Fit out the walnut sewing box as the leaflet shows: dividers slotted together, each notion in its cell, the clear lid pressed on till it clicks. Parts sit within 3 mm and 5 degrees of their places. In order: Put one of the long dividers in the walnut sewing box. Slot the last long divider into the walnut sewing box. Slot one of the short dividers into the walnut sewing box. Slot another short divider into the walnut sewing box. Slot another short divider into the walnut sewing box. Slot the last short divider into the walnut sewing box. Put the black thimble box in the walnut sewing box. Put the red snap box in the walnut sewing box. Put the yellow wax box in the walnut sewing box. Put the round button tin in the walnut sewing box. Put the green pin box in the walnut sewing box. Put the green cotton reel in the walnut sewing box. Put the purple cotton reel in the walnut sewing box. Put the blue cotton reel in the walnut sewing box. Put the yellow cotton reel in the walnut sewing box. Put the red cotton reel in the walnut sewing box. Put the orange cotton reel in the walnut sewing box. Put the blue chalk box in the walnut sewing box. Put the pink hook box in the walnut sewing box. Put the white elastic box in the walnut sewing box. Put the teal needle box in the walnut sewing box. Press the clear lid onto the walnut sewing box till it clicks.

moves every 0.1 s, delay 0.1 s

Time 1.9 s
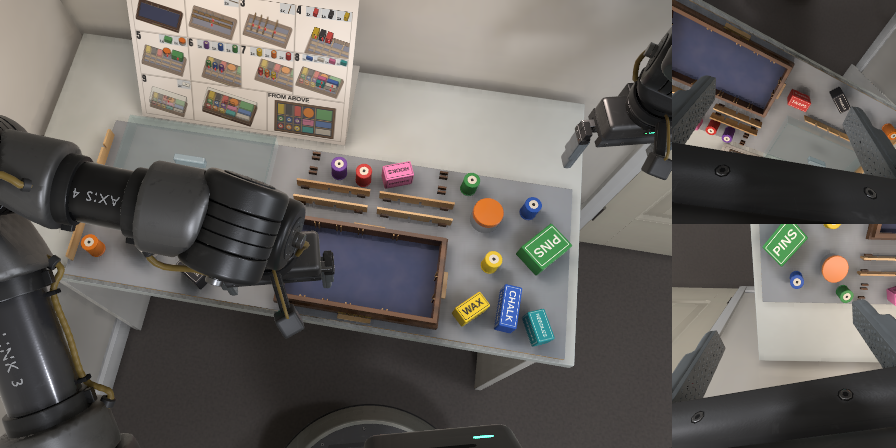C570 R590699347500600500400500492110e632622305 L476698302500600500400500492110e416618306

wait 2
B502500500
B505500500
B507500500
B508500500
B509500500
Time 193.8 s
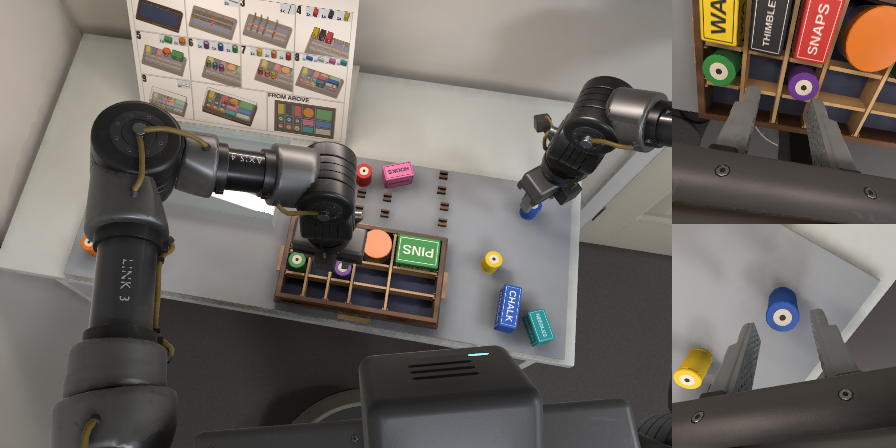C570 R585763358500600500587500549044e623656329 L490756329500600500598500478040e437662330

L456499505500509500500
L454500505500509500500
L455500505500509500504
L455500505500509500500e462492487
L454500505500509500500
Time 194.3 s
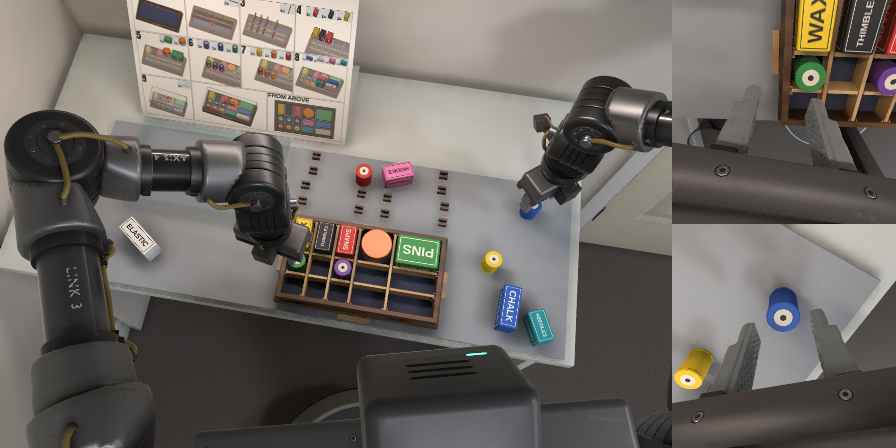C570 R585762358500600500587500549044e623656329 L467756331501600500593499463042e415659326

L453500505500509500500
L453499505500509500500
L454500504500508500500
L454500505500508500500
L454501505500509501503
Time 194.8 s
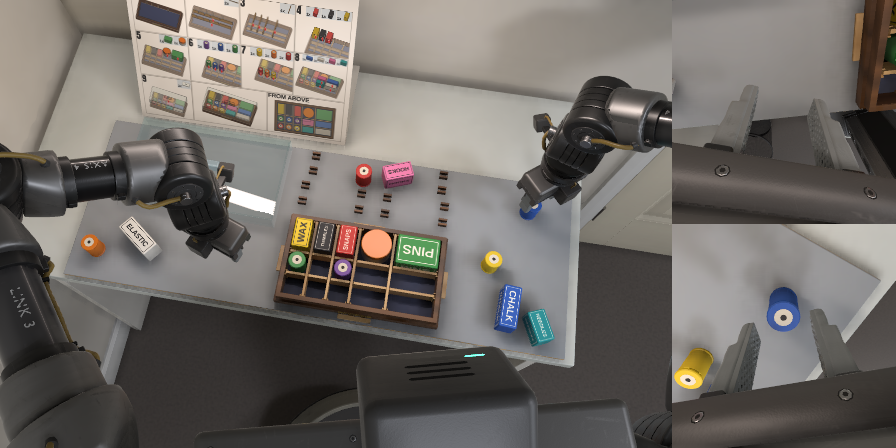C570 R585762358500600500587500549044e623656329 L443756334501600500586499449044e395656316

L455501505500509501500e475493480
L455500505500509500500
L454499505500509500496
L454500504500509500500
L454500505500509500500
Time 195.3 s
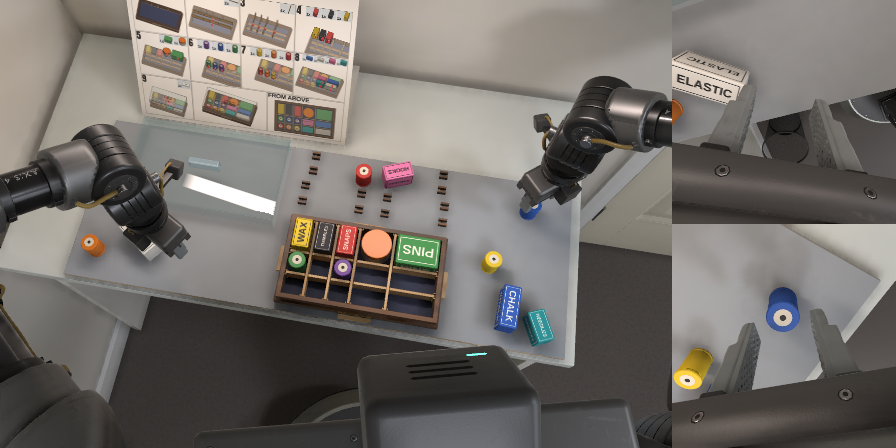C570 R585763358500600500587500549044e623656329 L419756336500600500576499435047e381653305

L455500506500509500500
Re499500500 L454500505500509501500e483502480
L453499505500509501500
L454499504500509500500
L459501505500508500504
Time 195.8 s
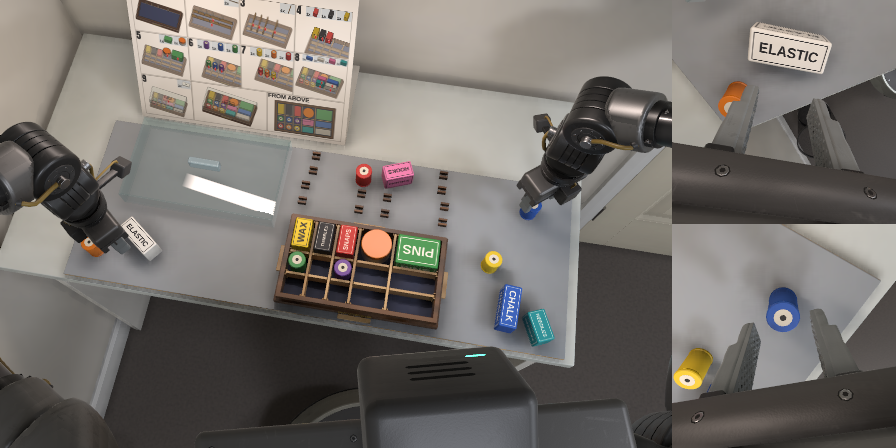C570 R585762358500600500587500549044e623656329 L395756339500600499565499424043e372653295

L466504504501506500500
L476507503501505500500
L485510501500503501497
L494511501
L499510501
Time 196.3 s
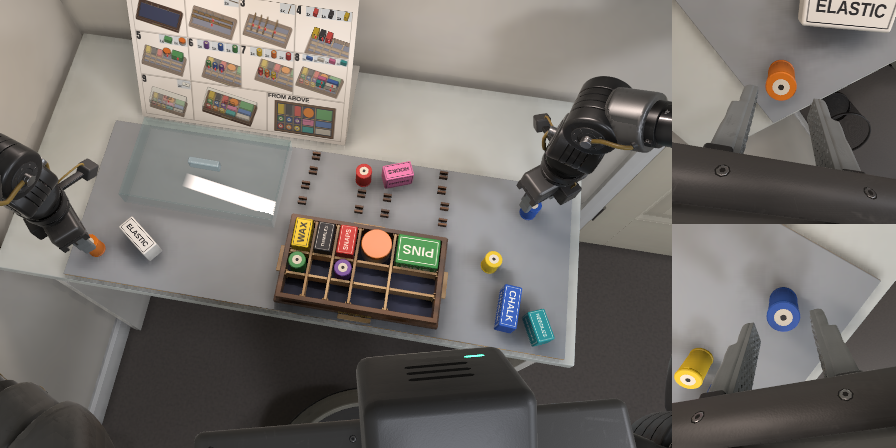C570 R585762358500600500587500549044e623656329 L382759340500600500557500418044e369654291

L500507501
L499505500
hold
hold
hold
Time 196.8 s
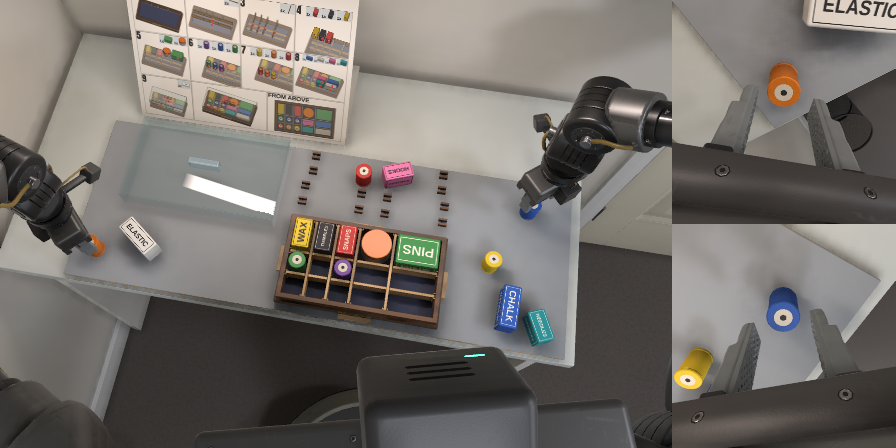C570 R585762358500600500587500549044e623656329 L381762341500600500558500418044e370656292

R501501500 L501499501
R501503500
R500506500 L501500500
R499508500500501500500
R499508500
R499508499
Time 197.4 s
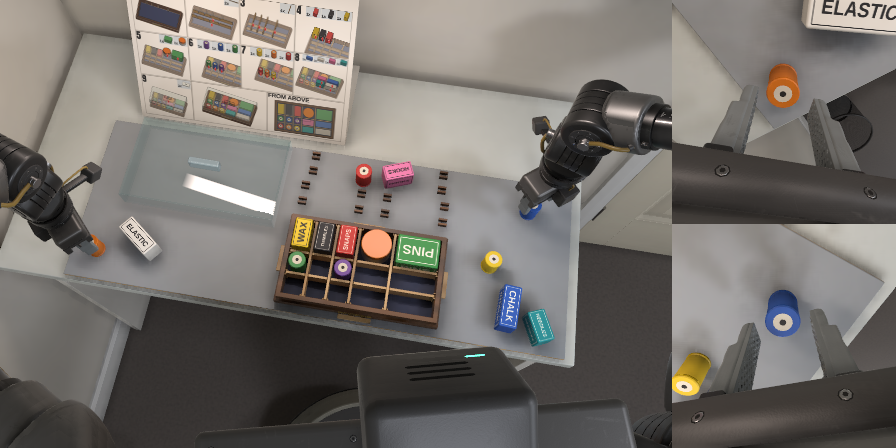C570 R585765358500600500588500548044e623657329 L382762341500600500558500418044e370656292

R500509499e502512498
R500508500 L499500499
R501506500500501501500
R500504500
L500500501
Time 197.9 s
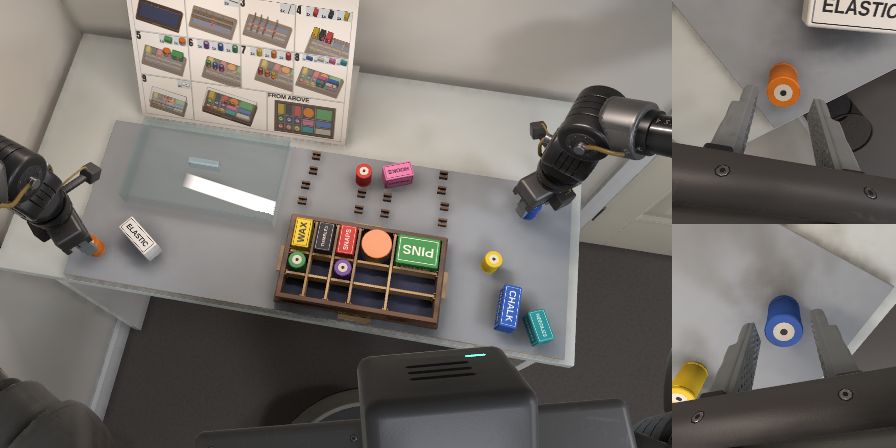C570 R585769358500600500588500547044e623662329 L382762341500600500558500418044e370656292

L500499500
R500500500
hold
hold
R500500500500500500496
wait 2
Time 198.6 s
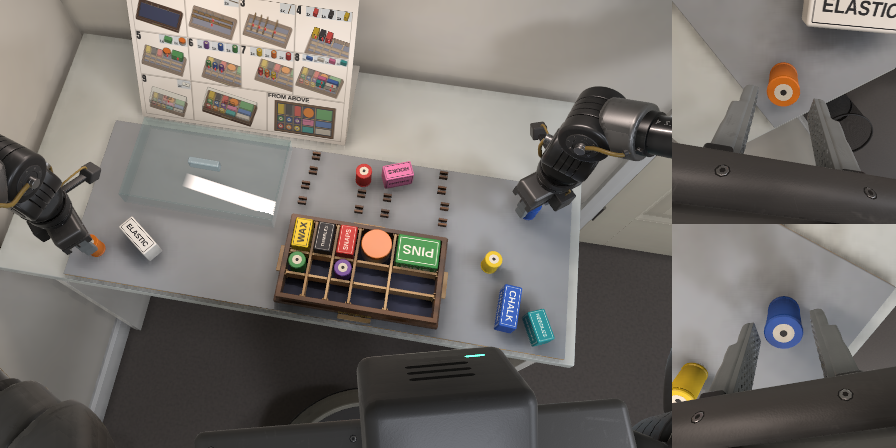C570 R585769358500600500588501547040e623662328 L381762341500600500558500418044e370656292

R500500500500500500496
hold
R500500500500500500496
hold
R500500499500500500496
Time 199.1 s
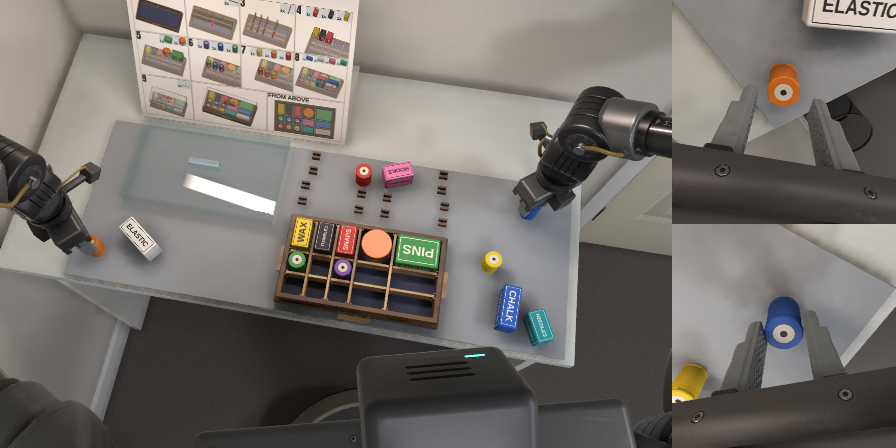C570 R585769358500600500588501547032e623662329 L381762341500600500558500418044e370656292

hold
R500500500500500500496
hold
R500500500500500500496
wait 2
R500498500
R500495500
R500489500
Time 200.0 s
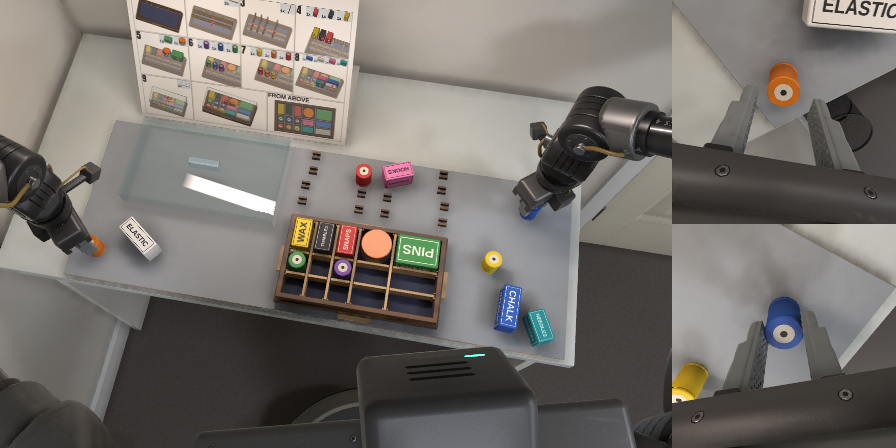C570 R585769358500600500588501547030e623662328 L381762341500600500558500418044e370656292

R500485499
R501481499
R501479500
R499478500
R495479498
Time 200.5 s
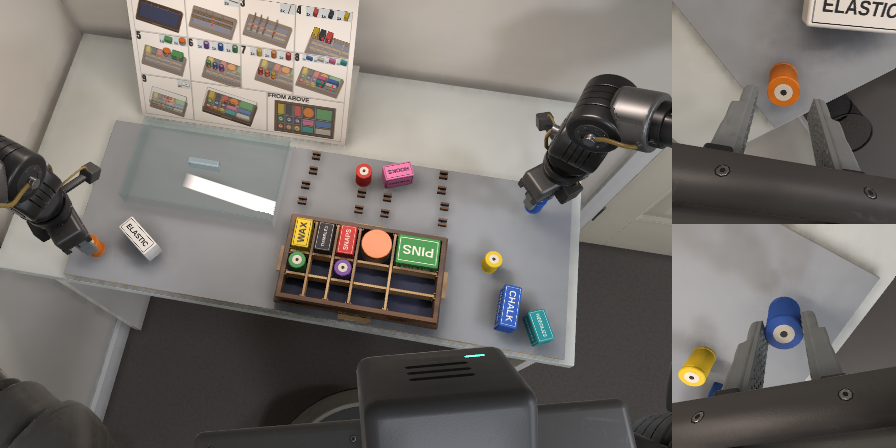C570 R585760358499600500588500547030e625657328 L381762341500600500558500418044e370656292

R489483496
R482488494500500499500 L500500500
R473493492
R467497490
R463500489
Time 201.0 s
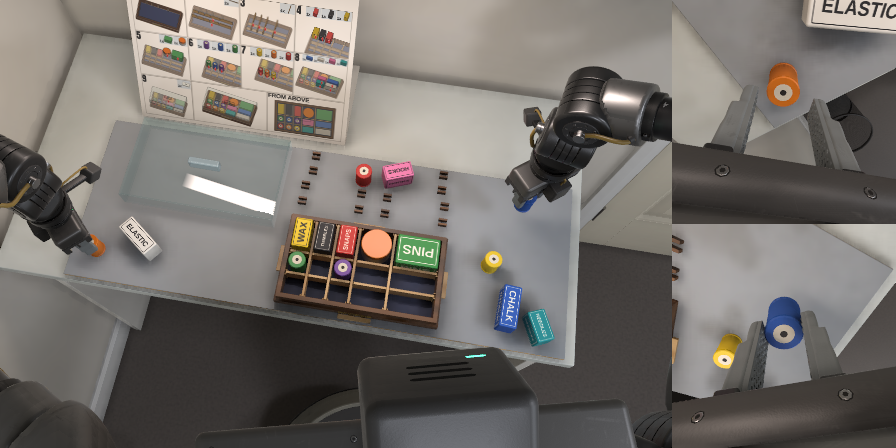C570 R576753355500600500588500547030e622653329 L382762341500600500558500418044e370656292

R462500489
R462500489 L501500500
R462500488
R461500489 L500500500
R461500489e467501510
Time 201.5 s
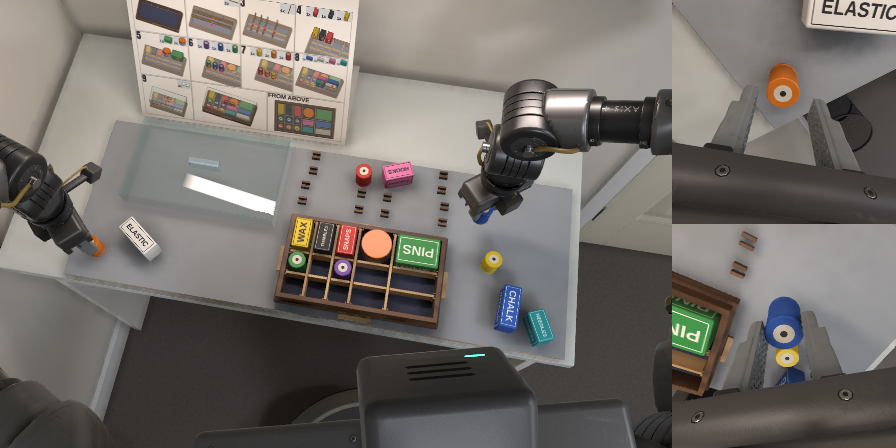C570 R556753349500600500588500547030e609655335 L382762341500600500558500418044e370656292

R461500489
R461500489
R462500489
R462500489
R462501489
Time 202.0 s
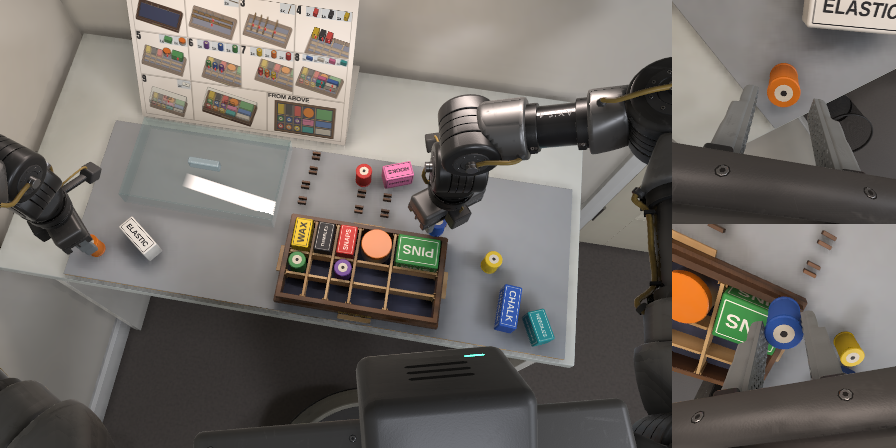C570 R536754344500600500588500547030e591656340 L382762341500600500558500418044e370656292

R461500488
R461499488
R462499489
R462499489e462500498
R462499489
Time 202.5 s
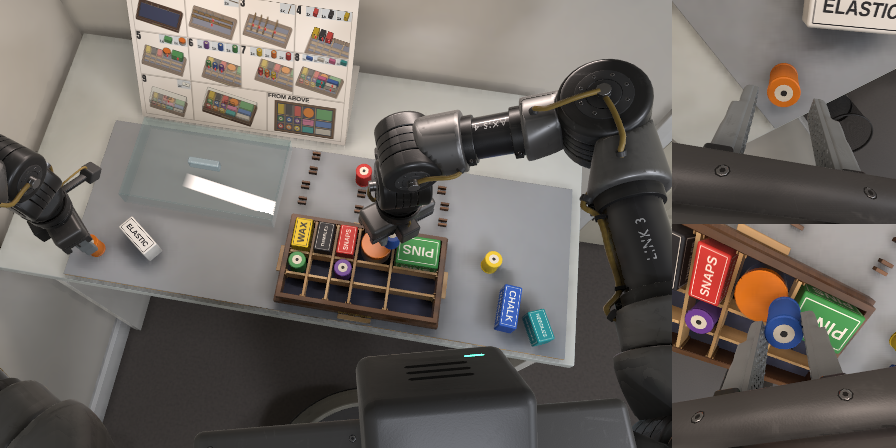C570 R516754338500600500588500547030e572658341 L382762341500600500558500418044e370656292

R462499489
R462499488
R462500488
R464501489
R469502491
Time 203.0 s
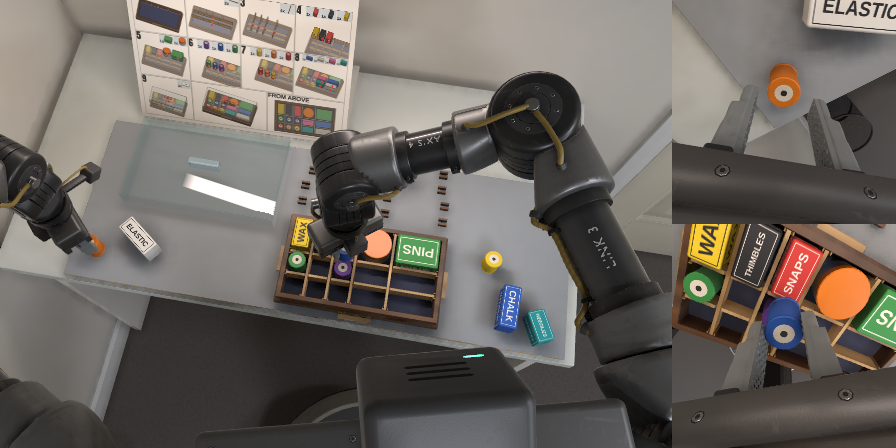C570 R496753332501600500588500547030e552659338 L382762341500600500558500418044e370657292

R476505493
R485508495
R492510497
R497510499
R499509500
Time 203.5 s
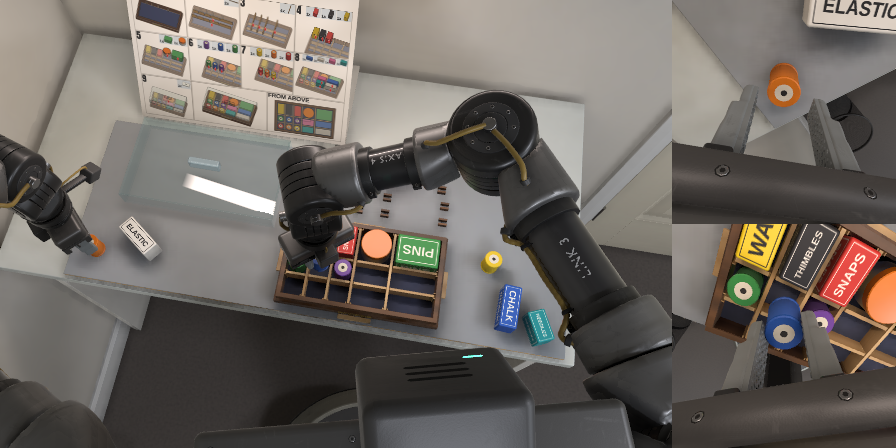C570 R486757329500600500588500547030e541662334 L381762341500600500558500418044e370657292

R500507500
R500505500
hold
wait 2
R501500500
R501502500
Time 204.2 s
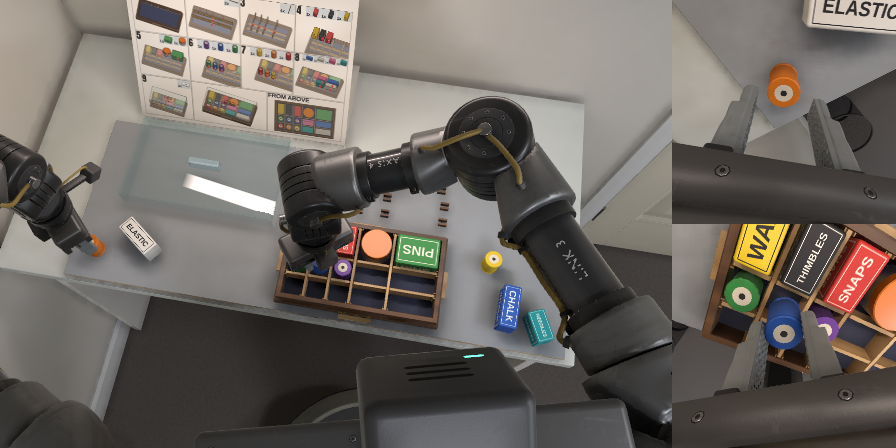C570 R486760329500600500588500547030e541665333 L382762341500600500558500418044e370657292

R501504500
R501505500
R500506500
R500507499
R500507499
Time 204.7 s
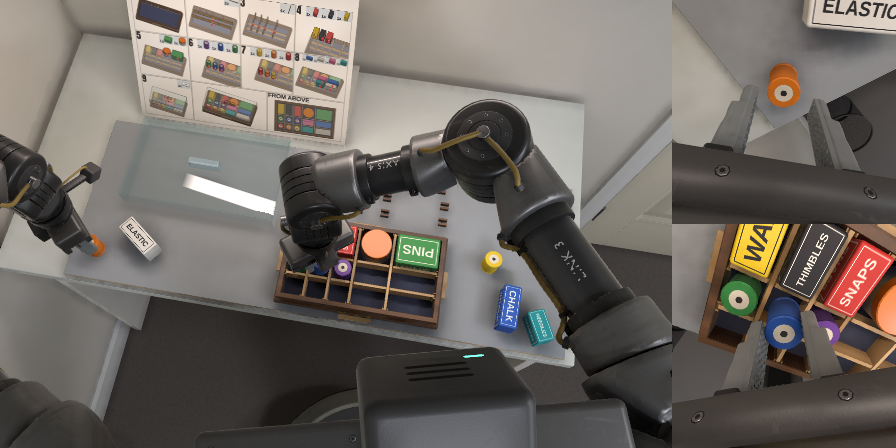C570 R486762330500600500588500547030e541666333 L382762341500600500558500418044e370657292

R500508500
R500509500
R500509500
R500507500
R500505500
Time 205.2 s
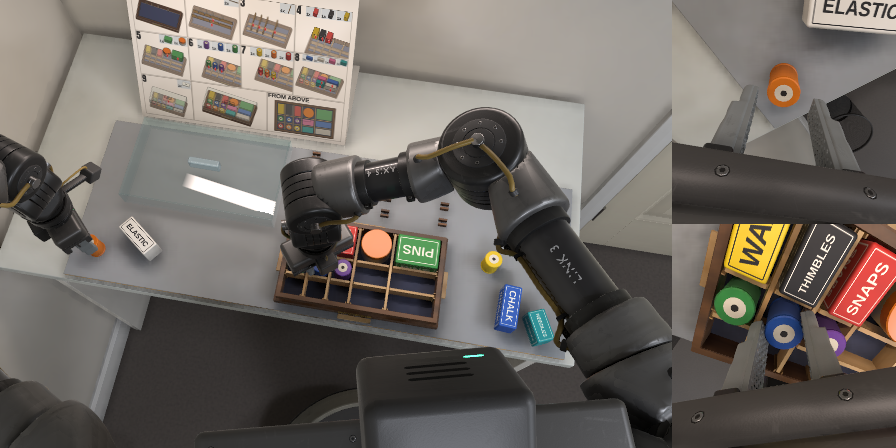C570 R486767329500600500588500547030e540669333 L382762341500600500558500418044e370657292

R500503500
R500502500
hold
hold
R501501500500500500515
R501501500500500500504
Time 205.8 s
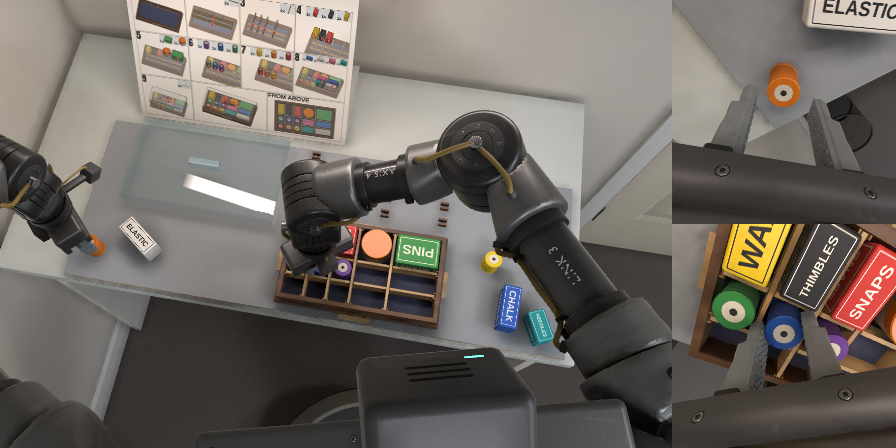C570 R486768330500600500588500547030e540670332 L382762341500600500558500418044e370657292

hold
R500500500500500500496
hold
hold
R500499499500500500495
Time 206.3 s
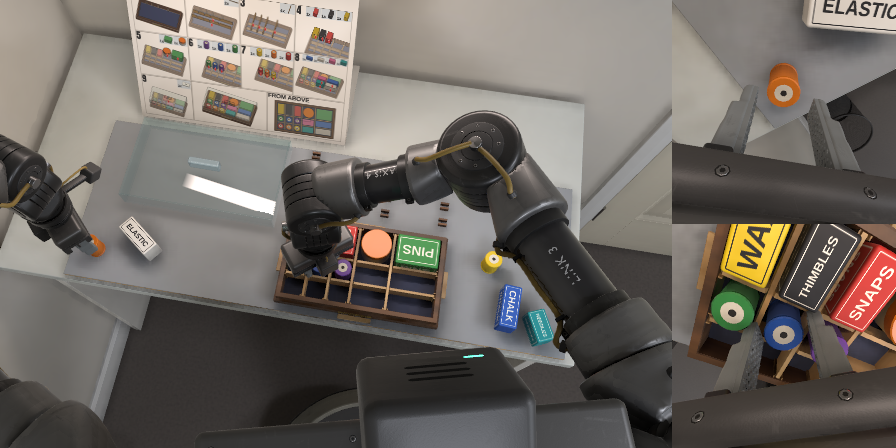C570 R486768330500600500588500547039e540671332 L382762341500600500558500418044e370657292

hold
R500500500
R501500500
R501500500
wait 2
R500499500
R500498500
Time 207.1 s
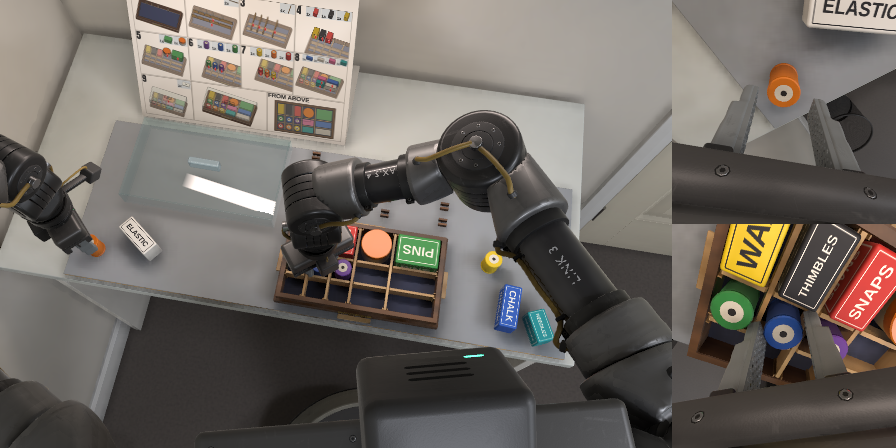C570 R486768329500600500588500547034e540671332 L382762341500600500558500418044e370657292

R500497500
R500496500
R500494500
R500492500
R500491500
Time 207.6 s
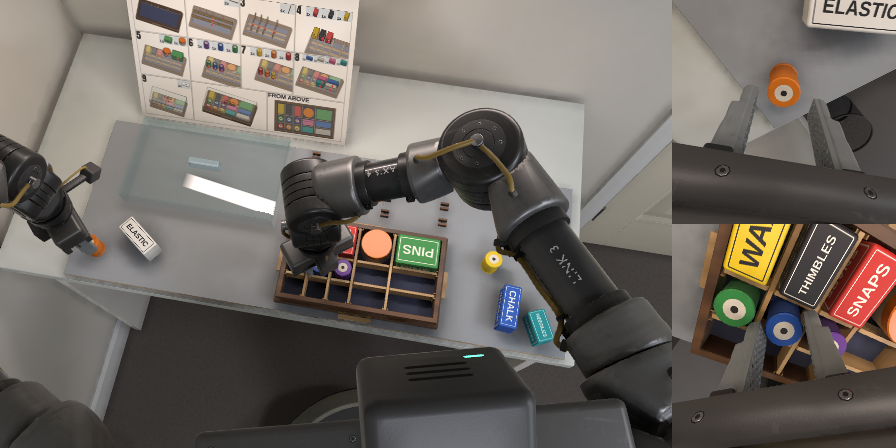C570 R486766330500600500588500547034e540669332 L382762341500600500558500418044e370657292

R500490500
R501487500
R503485500
R510485500500502500500
R517487500500504500505
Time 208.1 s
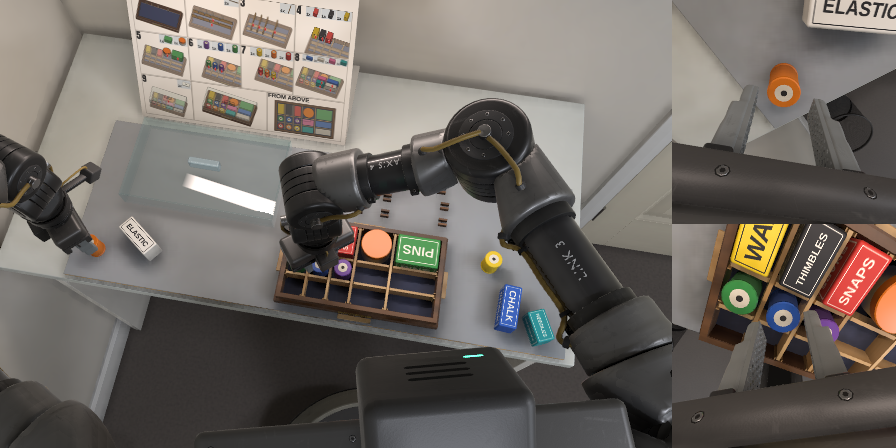C570 R487760330500600500588500547034e541665334 L381762341500600500558500418044e370657292

R528492501500507500500
R537496502500509500503
R543498502500510500500e541495511
R544499501500511500500e538488509
R544500501499511500500
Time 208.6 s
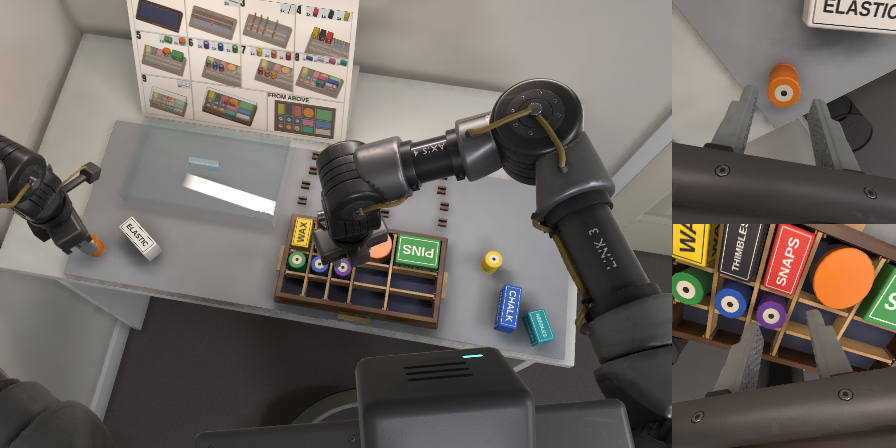C570 R502756330500600501594500535037e556663339 L382762341500600500558500418044e370657292

R544500501499511500500e541494505
R545501501500511500500
R545500501500511500503
R545500501500511500500
R546500501499511499505
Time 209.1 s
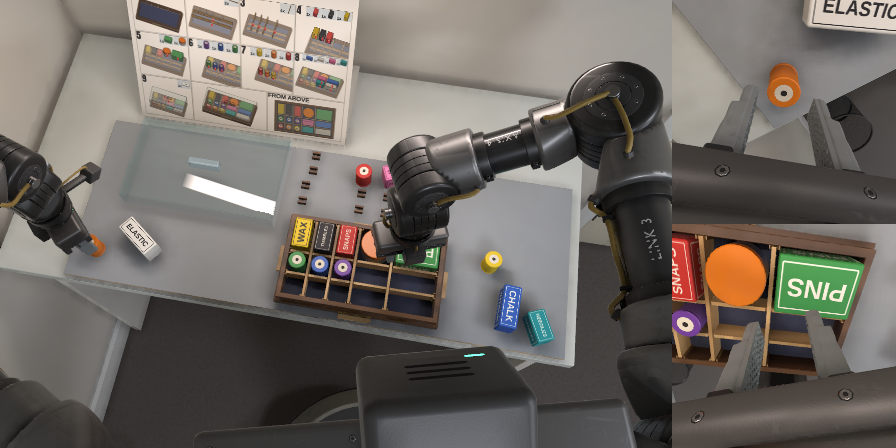C570 R525756331499600500599500516037e578660341 L382762341500600500558500418044e370656292

R545500502500511499500
R545500502500511500500
R545500501500511500500e545496490
R545501501500511500500
R539502501500509500500
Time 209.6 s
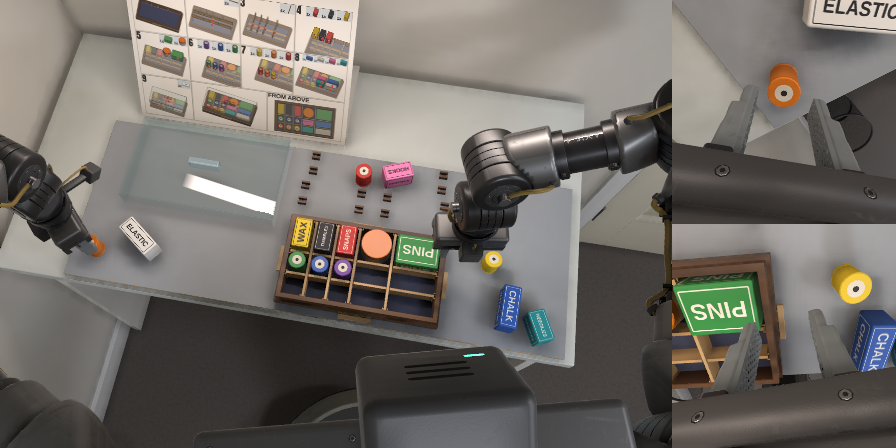C570 R548756332500600500600500496042e602659337 L381762341500600500558500418044e370656292

R534504501499508500505
R524507501499506500500
R515510500500504500500
R507511500500502499497
R502510500
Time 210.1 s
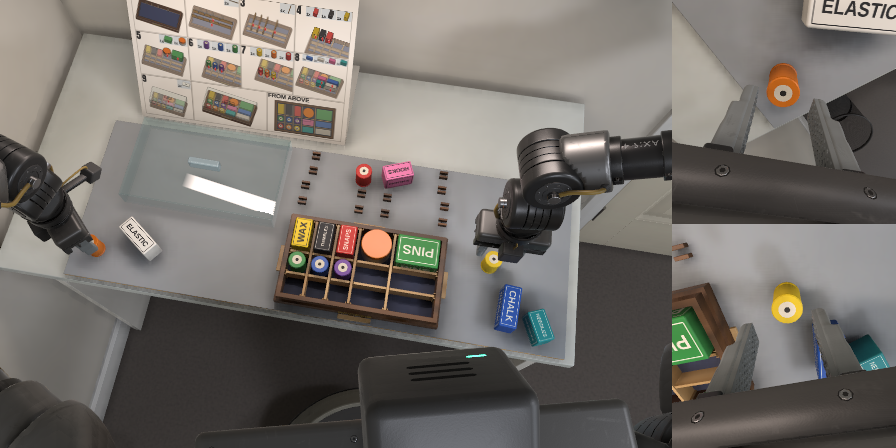C570 R564759332499600500599501483047e617661332 L382762341500600500558500418044e370656292

R500508500 L500500500
R500506500
hold
hold
hold
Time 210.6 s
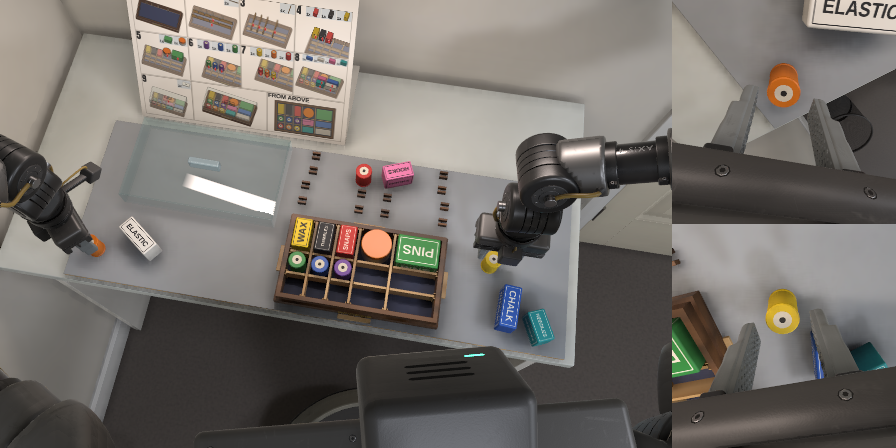C570 R564763332500600499598500482044e617663332 L382762341500600500558500418044e370656292

R500502499
R499504500
R499507500 L500500499
R499509499
R500511498
